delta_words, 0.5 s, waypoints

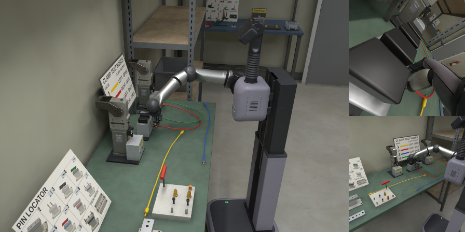R -97 993 1707, -1 100 0, 25 0 97, 10, tips 12 26 105, 19 48 106, 6 49 105, -9 36 47. Base. Camera 1893, 0 48 88, 100 -1 0

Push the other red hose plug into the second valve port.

R left 6 near 1 ccw 3 close 10t507539478i497480489m498482489r500499501 B500500500
